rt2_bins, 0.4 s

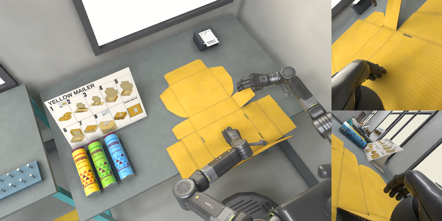R 635 -194 862, 29 49 -82, 24 79 56, 63, tips 15 3 124, 21 82 126, 4 80 125, -12 81 122, -26 82 111. L 428 -15 797, -2 -8 -100, -96 27 -1, 96, tips 15 11 123, 21 -106 124, 4 -105 125, -13 -107 122, -28 -104 102. Base. Camera 95 471 2112, 44 -17 -88, -43 -90 -4

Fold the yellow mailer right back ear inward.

0 124 149 136 81 123 154 108 128 128 128 128 122 128 128 123 128 128 123 128 128 132 128 128 128 128 128 128 128 0 128 128 128 128 128 128 129 127 128 128 128 128 128 128 128 128 128 128
